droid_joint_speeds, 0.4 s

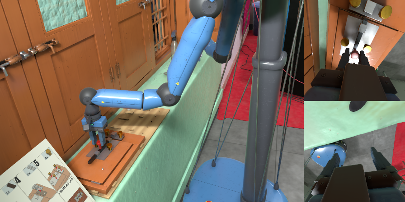R joints 42 9 103 0 -112 -41, 379 -481 133, 0 0 -100, 0 -100 0, 94. L joints 29 18 82 0 -100 -107, 489 444 92, 0 0 -100, -98 -21 0, 30. Torso joints 662. Base. Camera -230 1166 791, 45 -76 -47, -88 -47 -9

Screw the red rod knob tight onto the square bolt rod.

[0.00, 0.00, 0.00, 0.00, 0.00, 0.00, 0.00, 0.00, 0.01, -0.02, 0.00, 0.00, 2.25, 0.68, 0.000, 0.000, 0.000, 0.000]
